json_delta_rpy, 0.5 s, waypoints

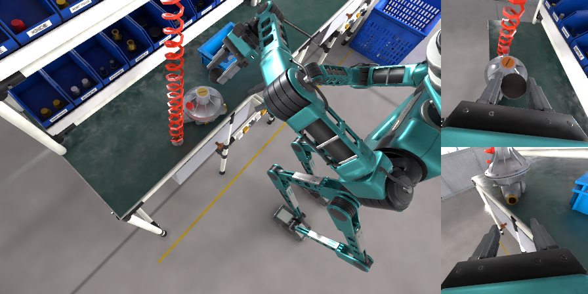R 472 107 214, 48 79 -39, 85 -52 0, 62. L 573 202 355, 22 75 -62, 96 -28 0, 49. Camera 244 586 944, 24 -32 -91, -74 -67 4

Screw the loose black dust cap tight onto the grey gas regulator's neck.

{"right": {"position": {"x": 41.6, "y": 64.4, "z": 14.0}, "rotation": {"roll": 0.4, "pitch": -0.4, "yaw": -0.1}}, "left": {"position": {"x": -6.7, "y": 7.5, "z": 8.0}, "rotation": {"roll": -0.1, "pitch": 0.0, "yaw": 9.0}, "grip": 0.42}}
